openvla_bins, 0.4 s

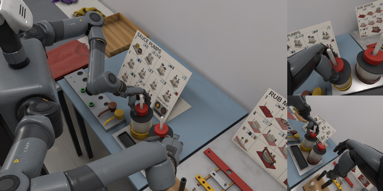R 76 200 934, 3 45 89, 41 -82 40, 73, tips 16 2 123, 28 91 125, 6 91 124, -13 40 66. L -9 55 1206, 26 82 50, -71 52 -48, 48, tips 17 -13 123, 26 -78 124, 6 -78 124, -13 -41 58. Base. Camera 1967, 0 -68 -74

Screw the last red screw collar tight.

128 128 128 128 128 128 192 128 128 128 128 128 128 128 128 128 128 128 128 128 129 129 128 155 157 88 128 128 128 128 128 128 128 128 128 128 127 127 128 128 128
